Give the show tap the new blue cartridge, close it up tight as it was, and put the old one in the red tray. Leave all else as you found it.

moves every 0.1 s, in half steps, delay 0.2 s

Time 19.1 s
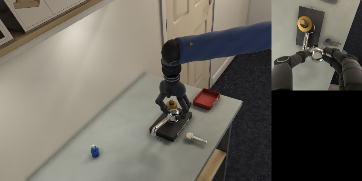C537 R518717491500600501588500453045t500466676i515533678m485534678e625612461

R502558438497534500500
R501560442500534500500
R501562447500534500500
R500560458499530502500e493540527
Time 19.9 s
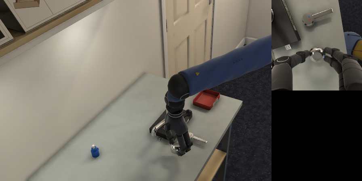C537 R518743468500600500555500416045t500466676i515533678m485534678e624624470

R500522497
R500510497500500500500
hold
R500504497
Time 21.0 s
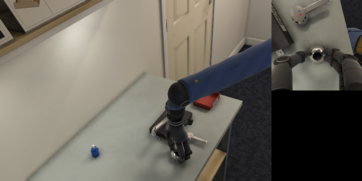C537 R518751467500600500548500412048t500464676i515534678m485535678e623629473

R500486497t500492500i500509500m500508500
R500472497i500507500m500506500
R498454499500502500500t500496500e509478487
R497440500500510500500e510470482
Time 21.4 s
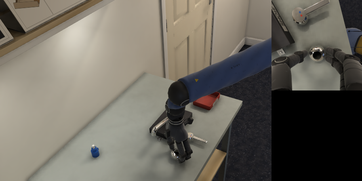C537 R519749466500600500548500412060t500458676i515540678m485541678e623628472

R499430504500518500500
R499420519500526500500
R498414535501532498500e507454466
R496418551501536498500e498442457
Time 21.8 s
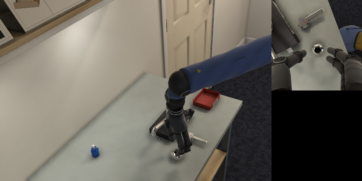C537 R519735468499600500539500408065t500456676i515543678m485543678e626622469

R495424563500538500500e496460468
R497434574500538500500
R499446582501536498500e482480480
R498454587501536498500e471472475
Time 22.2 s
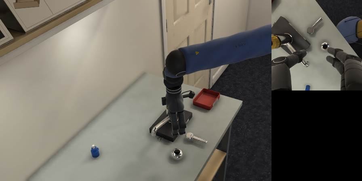C537 R518718480499600499513499401065t500456676i515543678m485543678e627612461

R495458587503536500500e466484486
R497470591503536500500e464506502
R497484591503536500500e462518510
R497500581503532500500
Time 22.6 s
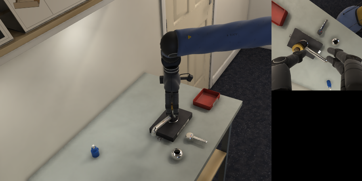C537 R518709500500600499485499401065t500456676i515543678m485543678e622607457

R497512564503526500500
R499526540503520500500
R499540519503514500500
R499548504
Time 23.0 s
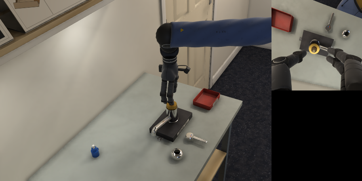C537 R518710517500600499463499407065t500456676i515543678m485543678e615612460

R500552497
R498542496
R498528496
R501512496
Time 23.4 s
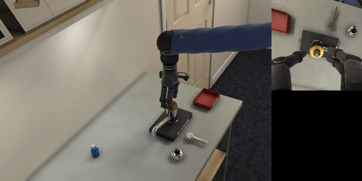C537 R518721519500600500459499409065t500456676i515543678m485543678e616618465

hold
R500496497
hold
hold
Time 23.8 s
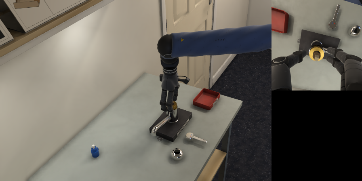C537 R518724518500600500459500409065t500456676i515543678m485543678e616620466

hold
R500498497
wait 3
Rt500505500i500495500m500495500
hold
Rt500505500
Rt500505500i500495500m500496500
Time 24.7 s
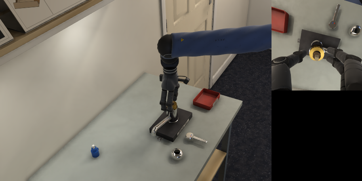C537 R518724519500600500459500409061t500458676i515541678m485541678e616620466

Rt500505500i500495500m500495500
Rt500505500
Rt500505500i500495500m500496500
Rt500500501i500495500m500496500
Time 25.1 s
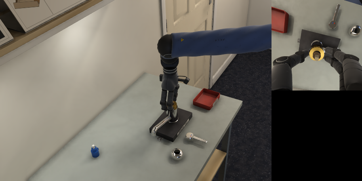C537 R518724519500600500459500409049t500464677i515535678m485536678e616620466

Rt500499500m500496500
Ri500496500m500496500
Ri500501500m500496500
Ri500501500m500496500
R500498497500494500500m500500501e491498499
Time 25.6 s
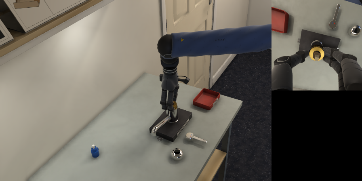C537 R518724518500600500459500409044t500464677i515531678m485530678e616620466

R500498497500484500500t500509498i500493499m500495499
R500498497500466500500t500518495i500486496m500488496
R500498497500444500500t500524492i500481494m500482494
R501496496501426498500i500483495
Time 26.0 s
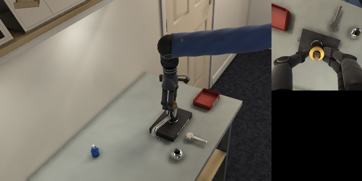C537 R518724519500600500467500405041t500466676i515530678m485529678e616619465

R501496496501414498500t500523493i500482495m500482495e483474479
R502496497500406500500
R502494497500404500500m500483495
R502494497500404500500e484474474
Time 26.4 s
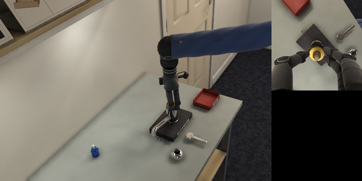C537 R517724518500600500525500403039t500467676i515529677m485528678e613614462

R504496498502404501500
R504494498500404500500
R503494500500404500500e476476471
R503494500500406500500
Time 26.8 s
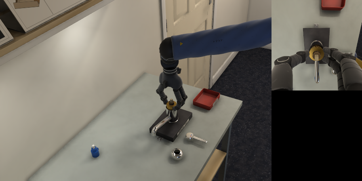C537 R518724518500600500584500445039t500466676i515528678m485527678e611608456

R503494500500408500500
R503494500500408500500
R503494500502406501500
R502494501500406500500
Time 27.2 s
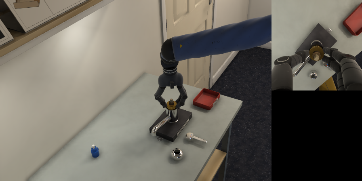C537 R518724518500600500599500514039t500466676i515528678m485527678e606602449

R502494501500406500500
R500494500500404500500
R500494500500404500500
R500494500500422500500
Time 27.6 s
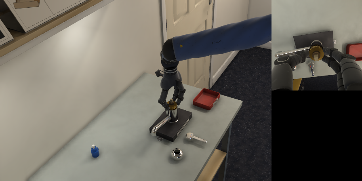C537 R518724519500600500565500576039t500466676i515528678m485527678e606601448

R500494500500460500500
hold
hold
R500498497500500500500
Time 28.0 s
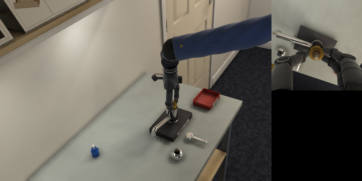C537 R518724519500600499525501597039t500466676i515528678m485527678e606601448

hold
R500496497
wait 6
R501496498500508500500t500512497i500492498m500492498
R501494498500516500500t500499500i500499500m500499500
R501494498503520500500t500499500i500501500m500502500e508518520
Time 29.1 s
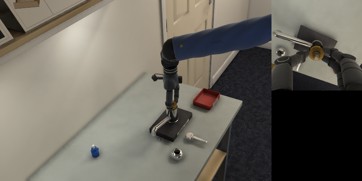C537 R518724519500600499526501597039t500466676i515528678m485527678e606601448

R501496498501528498500t500498500i500503500m500503500
R501496498500548500500t500497500i500504500m500504500
R498496499500570500500t500496500i500508500m500508500
R497498498500588500500t500496499m500508500
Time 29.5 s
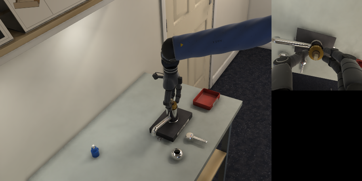C537 R518724519500600500545500590045t500462677i515530678m485529678e608603451

R498500496501602498500t500497500
R498498496501604498500t500501500
R498498496500602500500
R500498497500600500500
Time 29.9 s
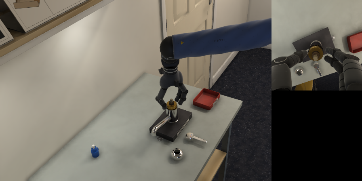C537 R518724519500600500592500540057t500458676i515537678m485537678e612609457

R500498497500602500500
R497498498500602500500t500501500e502532526
R498498496501600498500
R498498496501600498500
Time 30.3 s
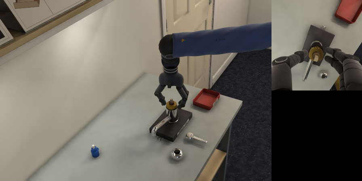C537 R518724519499600500593501463055t500460677i515538678m485537678e616617464

R498498496500598500500
R500498497500596500500e501530520
R500498497500596500500
R498496496500598500500
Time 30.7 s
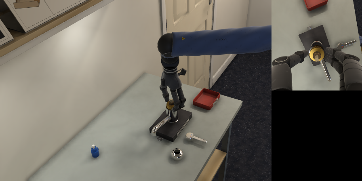C537 R518724519500600500542500409054t500461677i515538678m485538678e618623468

R498498496500598500500e497528518
R498498499500596500500
R500498497500594500500
R500498497500592500500e494522513
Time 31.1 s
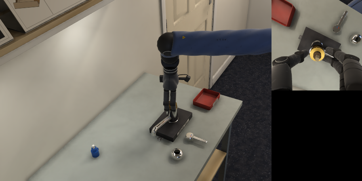C537 R518724519500600500469500405054t500461677i515538678m485538678e619628472

R498498496500592500500e491510506
R496496495500592500500e492506504
R498498496500592500500e493506503
R500498497500592500500e493506503
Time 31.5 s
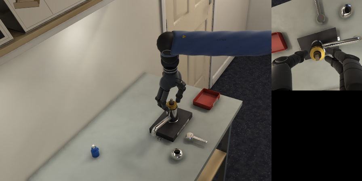C537 R518724519500600500415500448054t500461677i515538678m485538678e619632474

R500498497500594500500e496506502
R500496497500594500500e496504502
R500496497500592500500e496504502
R500496497500592500500e496506502
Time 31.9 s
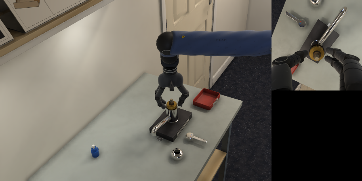C537 R518724519500600500401500517054t500461677i515538678m485538678e619632474

R500498497500592500500e496506502
R500498497502592501500e498506503
R498496496502592501500e498504503
R498496496500578500500
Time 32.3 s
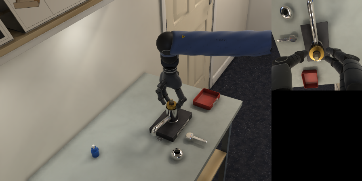C537 R518724519500600500436500577054t500461677i515538678m485538678e619632474

R500498497500542500500e495506504
hold
hold
hold
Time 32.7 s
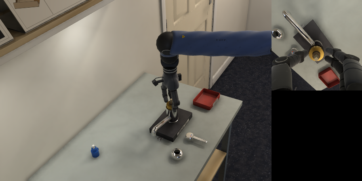C537 R518724519500600500477500597054t500461677i515538678m485538678e619632474

hold
Rt500503500i500498500m500498500
Rt500505500i500495500m500495500
Rt500505500
Rt500505500i500495500m500495500
Rt500499500i500495500m500495500
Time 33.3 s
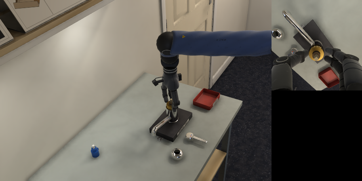C537 R518724519500600500476500597049t500464677i515535678m485535678e619632474

Rt500499500i500495500m500495500
Ri500495500m500495500
Ri500499500m500495500
Ri500501500m500495500
R499496494500492500500t500508498i500495499m500496499e492492494
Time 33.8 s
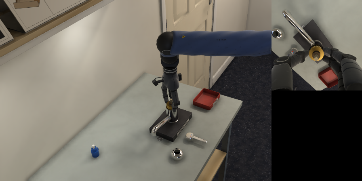C537 R518724519500600500476500597043t500463677i515529678m485528678e619632474

R499496494500480500500t500517495i500487496m500490496e490478486
R498496496500458500500t500525492i500481494m500483494
R500496497500438500500m500482494
R500496497500422500500i500481494m500482494
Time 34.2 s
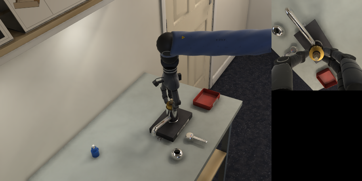C537 R518724519500600500465500594040t500466676i515529678m485527678e618629472

R500496497500410500500
R500494497500404500500e490480486
R500494497500400500500
R500494497500400500500
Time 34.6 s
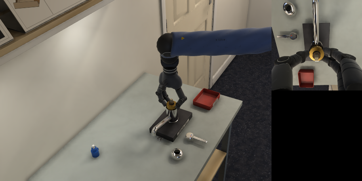C537 R518724519500600500417500555039t500466676i515528678m485527678e618626470

R500494497500400500500e485474480
R501496498500398500500
R501494498501398498500
R501494498501400498500e483472476
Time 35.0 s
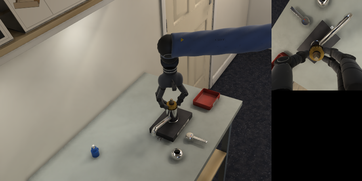C537 R518724519500600500402500482039t500466676i515528678m485527678e616620466

R501494498500400500500
R501494498500400500500e484472474
R501494498500400500500
R502494497502400501500
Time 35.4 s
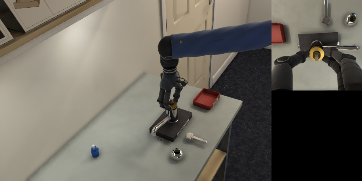C537 R517724519500600499442499418039t500467676i515528678m485527678e613613461

R501494498502400501500e480472469
R503494500500398500500
R501494498500398500500
R503494500502404501500
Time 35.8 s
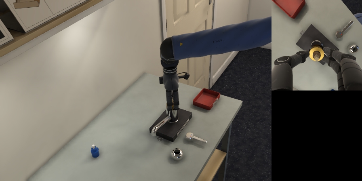C537 R517724518500600499516500401039t500467676i515528678m485527678e610606454

R503492500502408501500
R503494500502408501500
R501494498500408500500
R501494498500408500500
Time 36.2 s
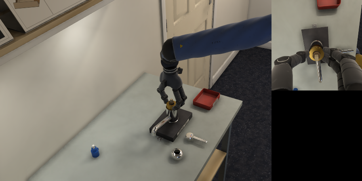C537 R518724518500600500578500437039t500467676i515528678m485527678e605601448

R501494498500408500500
R501494498502410501500
R501494498502410501500
R501494498500408500500
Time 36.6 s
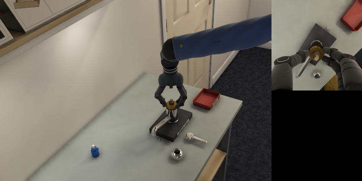C537 R518724518500600499600500503039t500466676i515528678m485527678e605601447

R501494498500408500500
R501494498500410500500
R501494498500410500500
R501494498500408500500
